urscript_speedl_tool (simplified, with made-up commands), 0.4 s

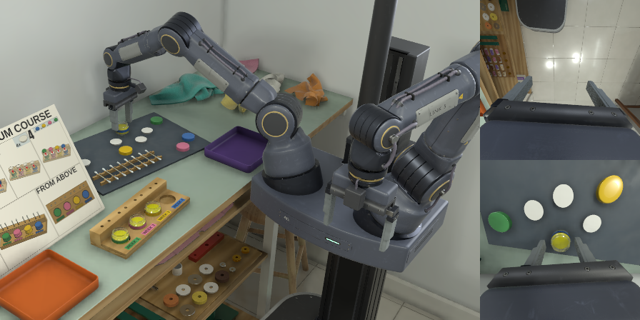R -327 933 1734, 0 100 0, -48 0 -88, 58. L 258 713 933, 0 100 0, 79 0 -61, 110. Base. Camera 977, 3 52 85, 100 -5 0

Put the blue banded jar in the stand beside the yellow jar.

right: speedl(in_tool([0.001, 0.003, 0.020, 0.00, 0.00, 0.00]), a=5)
right: rq_move(120)
left: speedl(in_tool([0.000, 0.000, 0.000, 0.00, 0.00, 0.00]), a=5)
left: rq_move(0)
set_base([0.000, 0.000, 0.000])
